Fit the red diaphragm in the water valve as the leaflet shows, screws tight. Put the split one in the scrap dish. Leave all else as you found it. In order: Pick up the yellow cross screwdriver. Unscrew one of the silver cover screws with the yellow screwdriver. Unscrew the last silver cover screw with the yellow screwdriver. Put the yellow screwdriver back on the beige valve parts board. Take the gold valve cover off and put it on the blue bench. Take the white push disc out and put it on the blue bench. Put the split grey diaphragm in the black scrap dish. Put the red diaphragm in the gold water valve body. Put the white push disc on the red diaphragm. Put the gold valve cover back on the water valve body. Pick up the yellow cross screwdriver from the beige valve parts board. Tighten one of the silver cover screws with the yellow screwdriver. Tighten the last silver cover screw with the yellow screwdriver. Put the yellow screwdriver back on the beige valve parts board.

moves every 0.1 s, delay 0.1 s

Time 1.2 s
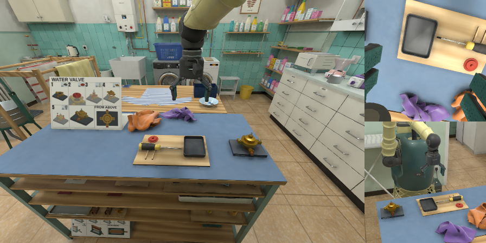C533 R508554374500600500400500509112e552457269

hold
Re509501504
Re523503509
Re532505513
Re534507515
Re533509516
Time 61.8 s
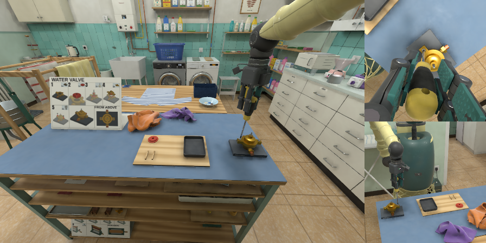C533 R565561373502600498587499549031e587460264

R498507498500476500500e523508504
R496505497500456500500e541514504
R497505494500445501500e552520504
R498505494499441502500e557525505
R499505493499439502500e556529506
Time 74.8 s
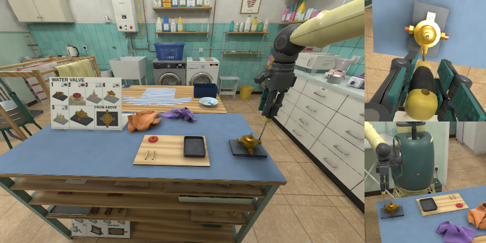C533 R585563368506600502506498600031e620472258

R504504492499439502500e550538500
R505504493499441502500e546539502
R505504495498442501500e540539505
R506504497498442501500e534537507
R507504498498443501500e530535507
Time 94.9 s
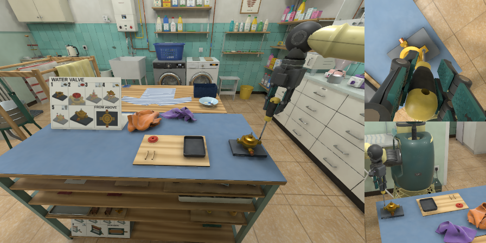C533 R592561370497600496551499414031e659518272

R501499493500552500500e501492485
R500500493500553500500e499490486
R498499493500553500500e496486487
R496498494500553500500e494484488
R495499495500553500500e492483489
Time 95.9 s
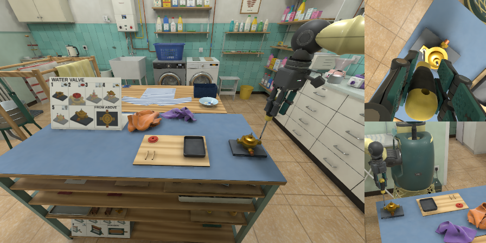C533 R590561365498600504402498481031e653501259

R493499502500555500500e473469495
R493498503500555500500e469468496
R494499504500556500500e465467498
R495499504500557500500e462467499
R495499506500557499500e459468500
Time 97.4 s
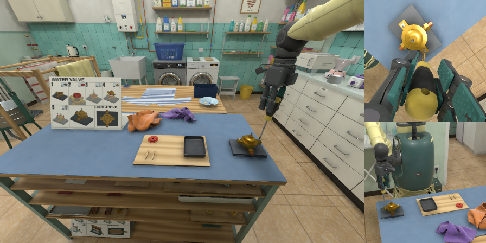C533 R587560371502600497587500550031e597462260

R498500499
R499505499
R499508498500493500500
R497505497500472500500e526509497
R495503495500453500500e545517494
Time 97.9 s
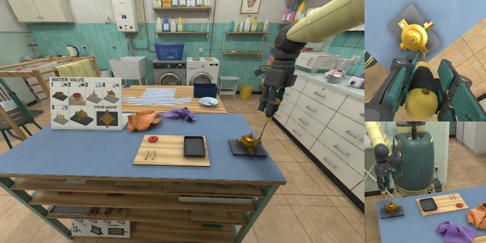C533 R587562371503600497584499554031e597462261

R497503493500444501500e554523494
R499503493499440502500e556527495
R500503493499439502500e556531497
R502503493499439502500e555534498
R503504493499439502500e552537500
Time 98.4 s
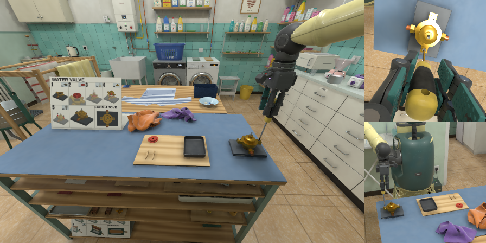C533 R585562368506600502501498600031e621473258

R504504493499440502500e548538502
R504504495498440501500e544539503
R505504496498441501500e539538505
R506504497498443501500e534536506
R506504499498444501500e529534508
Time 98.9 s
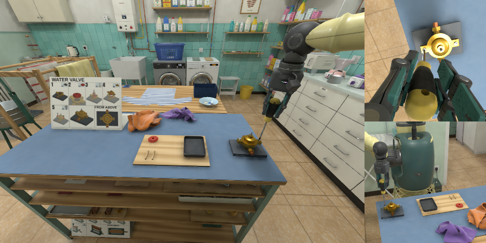C533 R587562365502600506411499546031e644491257

R507504500498446501500e524531509
R507504502498447501500e520529510
R505504502499447500500e516526510
R505504504499446500500e513523511
R505504505499447500500e510520512
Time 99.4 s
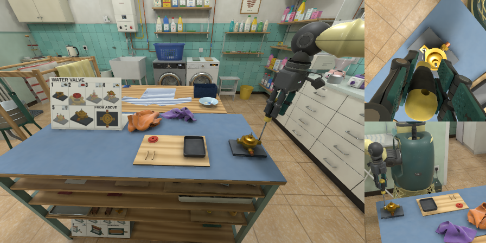C533 R590562365497600504413499450031e656506261

R503504506499447500500e508518513
R501504505500447499500e506516514
R500504506500447499500e504515514
R500504506500447500500e503514514
R499504506500446500500e502512513
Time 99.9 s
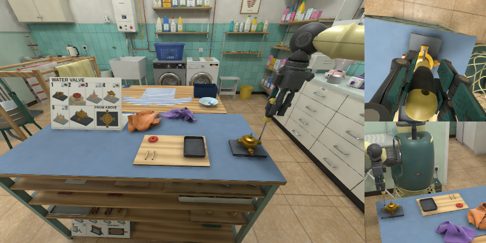C533 R591562368496600499493499400031e660515268

R498504506500446500500e501511514
R498504505500460500500
R499504502500481500500
hold
hold
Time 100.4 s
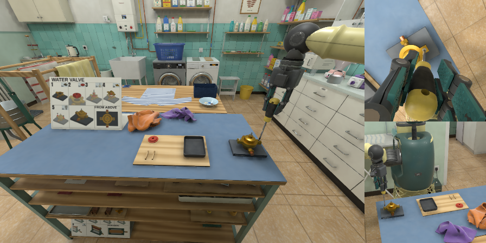C533 R591562370497600496563499422031e660519274

R501504501500501500500
R501503500500506500500
R500500499500510499500
R499491499500508498500
R495479499500505496500
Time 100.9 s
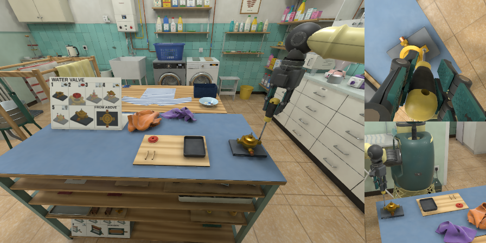C533 R591562370496600496557499418031e660518273

R485467498501506492500
R471464498501508488500e469464513
R455476500500508487500e461463520
R445492500500508488500e457465524
R439500500501507489500e453467526
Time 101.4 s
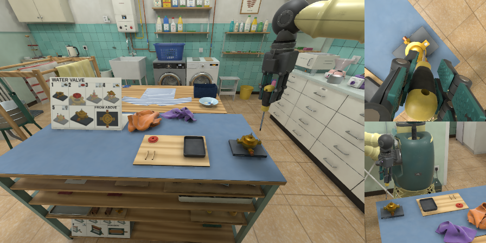C533 R580548370511599497546492411031e647504278

R437501501501506490500
R438502501501506491500
R439504500502507491500e444473523
R440506497503507490500e443477523
R442508498502507490500
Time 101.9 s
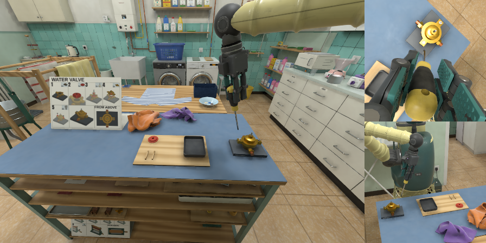C533 R547549370530595496532486406031e619487291

R442510498502506490500
R442512498503506490500e434486519
R442516497504506489500e432491519
R444519499504507489500e430495518
R445520500504507489500e429499516
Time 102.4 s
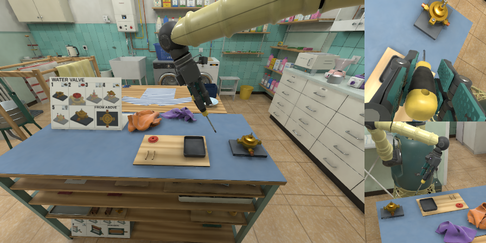C533 R516555369548588496517486402031e583478303

R447521499504506489500e429503514
R448522498505506489500e428507512
R447523498505506489500e426511510
R444525498505505488500e425516509
R445527498506505488500e426521508
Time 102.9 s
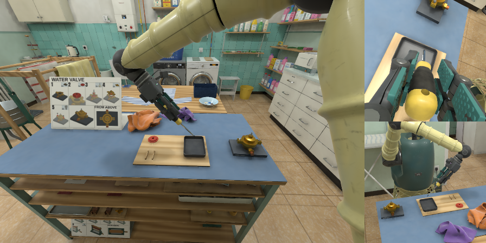C533 R487567369565576495502492400031e544481310

R454530498505504490500e445529515
R466531499504503493500e470537527
R482530500502502496500e487531525
R492528499501501498500e493520516
R494521499e498516513
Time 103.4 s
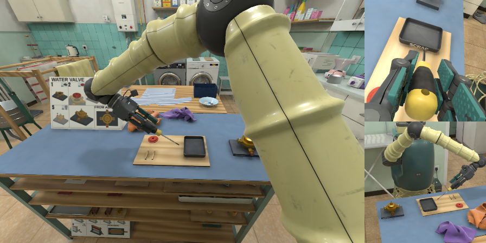C533 R466583368576565495494499400031e519496320

R494516500e499514511
R493514502e497512508
R491515500e493511506
R491517500500500501500e497515510
R492518501e499516511
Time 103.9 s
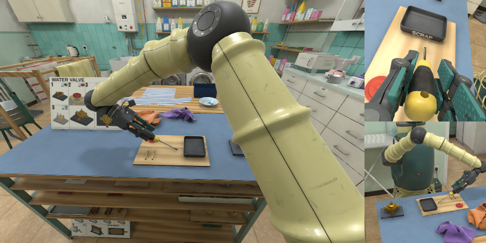C533 R462592368577564496494500400031e516504326

R493519501e497514509
R494519500
R495519500
R496518500e502515511
R497517500e505516512
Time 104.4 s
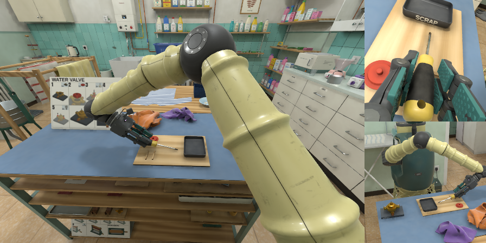C533 R458602369577564495494500400031e513511329

R499514500
R499509500
hold
hold
hold
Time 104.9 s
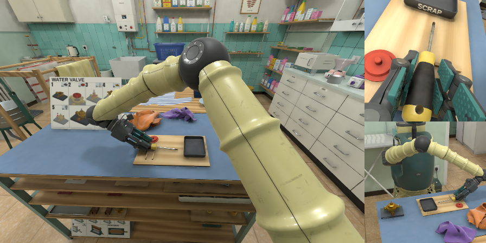C533 R457608369577563495494500400031e512516333

R500500499500500501516
hold
hold
hold
R501496500
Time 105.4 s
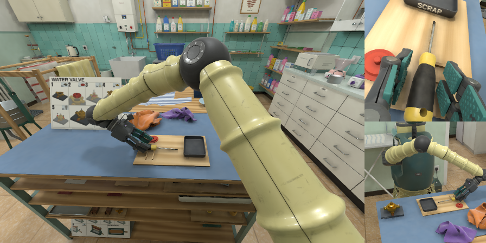C533 R457608368577564495494500400047e513516333

R501491500
R501484500
R501477500
R507473500502502502500e514484495
R518472499505505504500e527477494
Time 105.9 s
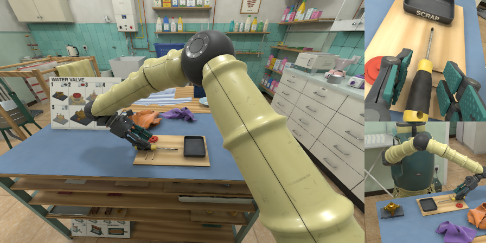C533 R457602369576564495494500400047e514512331

R534475499509509506500e541470492
R547480499513513509500e555465489
R555485500515515511500e565466487
R558486502515517511500e568469484
R558486502514518511500e568473482
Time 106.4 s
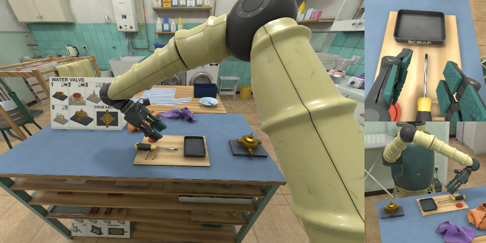C533 R477590368566575496475517405047e538496326

R557487502514518511500e568477479
R558488501513519512500e569481476
R560490501512520512500e570486473
R560492500511520512500e570490471
R560495499510520512500e569495470
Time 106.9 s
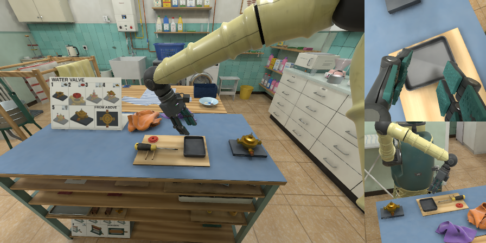C533 R508584369547588497440530426047e575485313

R560496498509521512500e568499468
R559498499508522511500e565504467
R559499500507522511500e563508466
R559500501506522512500e562513466
R560501501505522512500e561517464
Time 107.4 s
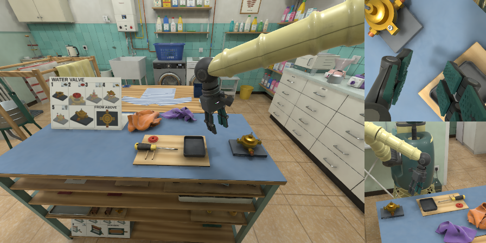C533 R540582368526597498411523461047e611485296

R559502501504522512500e557520465
R554501501503520510500e550521467
R547500501502518509500e541520471
R536500500501514507500e529516477
R524499500500509504500e519511484
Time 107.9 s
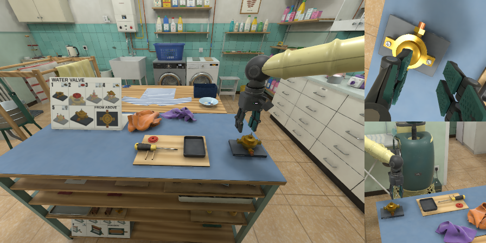C533 R570583369504600500400504499047e640496277

R513499500500505502500
R505500500
R501500500
hold
hold
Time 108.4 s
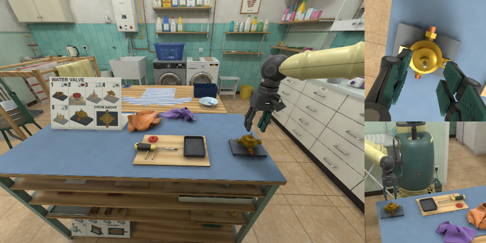C533 R578583369499600500400499508047e646499273

R500508500500500500491
R500516501
R500521501
R499521500501500499500
R499517499e502505505
